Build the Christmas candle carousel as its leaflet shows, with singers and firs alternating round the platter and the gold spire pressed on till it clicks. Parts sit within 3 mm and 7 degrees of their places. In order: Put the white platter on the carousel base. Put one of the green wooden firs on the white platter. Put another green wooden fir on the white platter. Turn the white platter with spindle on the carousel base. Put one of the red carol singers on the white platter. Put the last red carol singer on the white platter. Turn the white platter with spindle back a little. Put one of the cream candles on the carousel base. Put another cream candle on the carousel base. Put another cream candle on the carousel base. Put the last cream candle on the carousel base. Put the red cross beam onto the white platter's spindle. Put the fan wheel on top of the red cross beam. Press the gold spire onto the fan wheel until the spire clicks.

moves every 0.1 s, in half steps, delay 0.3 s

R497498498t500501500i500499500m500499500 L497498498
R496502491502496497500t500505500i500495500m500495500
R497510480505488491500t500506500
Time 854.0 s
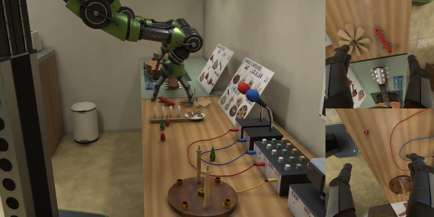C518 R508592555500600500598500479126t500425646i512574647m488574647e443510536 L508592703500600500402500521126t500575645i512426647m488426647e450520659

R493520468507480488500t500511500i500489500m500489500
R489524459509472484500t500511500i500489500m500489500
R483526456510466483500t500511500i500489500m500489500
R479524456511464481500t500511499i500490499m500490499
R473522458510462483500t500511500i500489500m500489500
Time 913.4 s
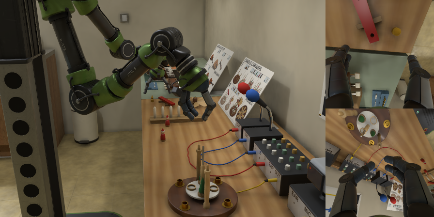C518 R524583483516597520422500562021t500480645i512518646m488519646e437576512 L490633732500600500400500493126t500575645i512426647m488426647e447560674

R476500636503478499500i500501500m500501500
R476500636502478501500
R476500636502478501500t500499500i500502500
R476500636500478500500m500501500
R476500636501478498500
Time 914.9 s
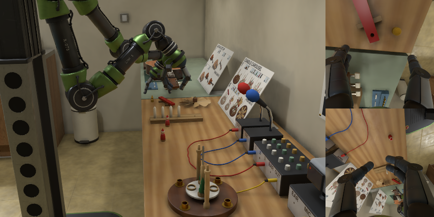C518 R511583569505597525402500521027t500477645i512521646m488521647e426579529 L490633733500600500400500493126t500575645i512426647m488426647e447560674

R476498636502480501500
R476502633503480499500
R477512627503480499500
R480532606501482498500i500501500
R484560581501488498500
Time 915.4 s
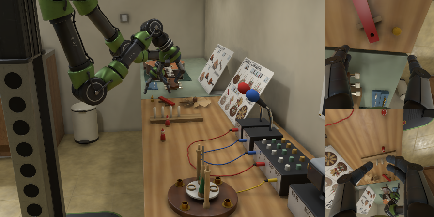C518 R506583598501597525400499506029t500476645i512522646m488522647e431577538 L490633733500600500400500493126t500575645i512426647m488426647e447560674

R489584551503492499500
R493604526
R495612509
R497616501
R497612498500500500500
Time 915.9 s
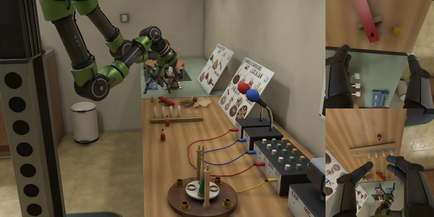C518 R503593617499597526400500496030t500476645i512523646m488523647e433575545 L490633733500600500400500493126t500575645i512426647m488426647e447560674

R497608496
R497594496
R499574497
R499548497
hold
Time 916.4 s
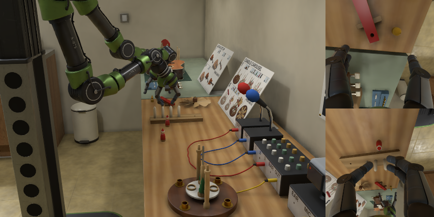C518 R503617618498597526400499495030t500476645i512523646m488523647e428577540 L490633733500600500400500493126t500575645i512426647m488426647e447560674

hold
hold
hold
hold
hold
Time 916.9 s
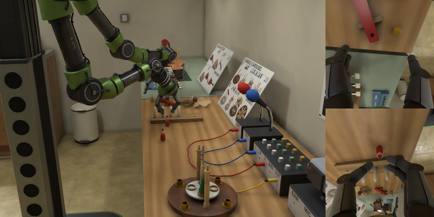C518 R503625618498597526400500496030t500476645i512523646m488523647e427578539 L490633733500600500400500493126t500575645i512426647m488426647e447560674

hold
R499518497
R499538497
R500560496
R502568497t500502500i500497500m500498500
R499562497501500498500i500498500
R499548497i500498500m500498500
R497528498t500502500i500499500m500497500
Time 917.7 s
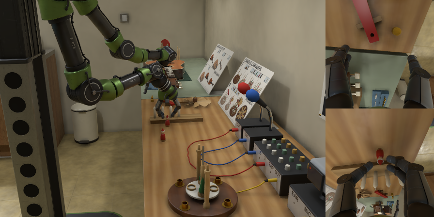C518 R503631617498597526400499495030t500476645i512523646m488523647e427578539 L490633733500600500400500493126t500575645i512426647m488426647e447560674

R497514498t500499500i500501500m500499500
Rt500503499i500498499m500497499
Rt500503500i500497500m500496500
Ri500496500m500495500
Rt500503501i500497501
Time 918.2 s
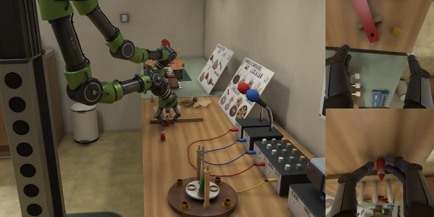C518 R503639617499597526400500495025t500478645i512521646m488520647e427578539 L490633733500600500400500493126t500575645i512426647m488426647e447560674

R499498497t500504500i500496500m500497500
Rt500504500i500496500m500498500
Rt500501499i500499499
Rt500504498i500498499m500495498
Rt500506497i500496498m500494497
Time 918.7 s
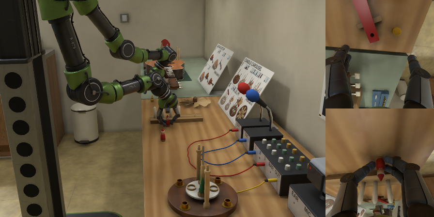C518 R503639617499597526400500495016t500483645i512516646m488515647e427578539 L490633733500600500400500493126t500575645i512426647m488426647e447560674

Rt500506498i500496499m500494498
Ri500496499
Ri500496499
hold
Rt500506498i500495498
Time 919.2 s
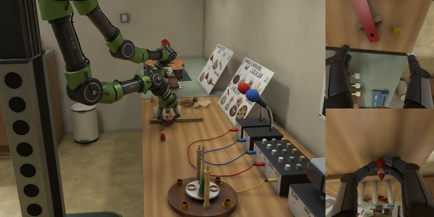C518 R503639617499597526400500495013t500484644i512516646m488513646e427578539 L490633733500600500400500493126t500575645i512426647m488426647e447560674

Rm500494498
hold
R498488499i500495499
R498468499
R499442497
R498416495
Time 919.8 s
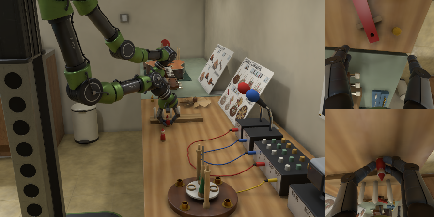C518 R503639617499597526400500495013t500485644i512515646m488513646e427578539 L490633733500600500400500493126t500575645i512426647m488426647e447560674

R496406479500506500500
R492410452500512500500
R488430420500522500500
R484456390500530500500
R481478370499534502500
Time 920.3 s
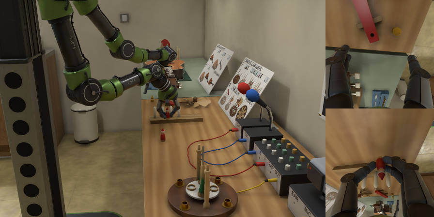C518 R503628617499596526400500496013t500485644i512515646m488513646e426578538 L490633733500600500400500493126t500575645i512426647m488426647e447560674

R478490359499538502500
R479496358499538502500
R482500357498540499500
R486502357498540499500
R489502356498540499500
